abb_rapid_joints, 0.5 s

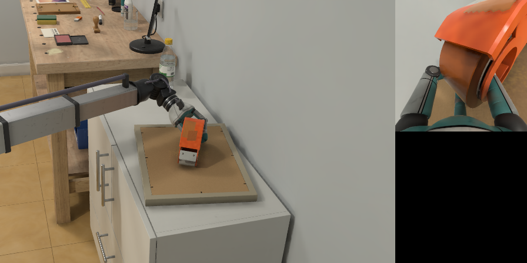R joints -23 204 204 -62 -83 -120, 943 147 66, 46 -76 -46, -59 13 -80, 0, tips 0 -5 143, 0 7 142, -9 1 142. Torso joints 520. Camera 345 -1273 924, 33 82 -48, 94 -34 8
MoveAbsJ [-23.2,204.5,204.5,-62.4,-83.0,-119.7], vmax, fine, tool0;
g_MoveTo 0.0;
Set_thumb [0.0,-4.9,142.6];
Set_index [0.5,6.7,142.0];
Set_middle [-8.6,0.5,142.5];
Set_torso [519.7];

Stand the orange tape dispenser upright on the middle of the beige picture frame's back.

MoveAbsJ [-23.2,204.7,204.7,-62.3,-83.0,-119.8], vmax, fine, tool0;
Set_thumb [0.0,-6.0,142.9];
Set_index [1.5,6.8,142.1];
Set_middle [-8.8,1.5,142.6];
